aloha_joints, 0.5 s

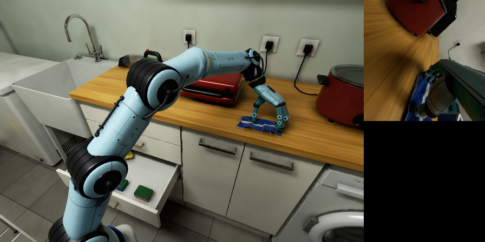R joints 70 29 12 62 -42 78 75, 378 -753 503, -18 16 -97, -77 -64 4, 75, tips 18 9 148, 25 102 149, 5 102 149, -15 102 145, -33 105 130. Camera -63 -197 1000, 73 -29 -62, -38 -92 -2
[1.224, 0.505, 0.211, 1.086, -0.737, 1.358, 1.312, 0.66, 0.018, 0.009, 0.148, 0.025, 0.102, 0.149, 0.005, 0.102, 0.149, -0.015, 0.102, 0.145, -0.033, 0.105, 0.130]

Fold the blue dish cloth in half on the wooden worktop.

[1.239, 0.425, 0.245, 1.177, -0.757, 1.316, 1.335, 0.65, 0.018, 0.009, 0.148, 0.025, 0.102, 0.149, 0.005, 0.102, 0.149, -0.015, 0.102, 0.145, -0.033, 0.105, 0.130]
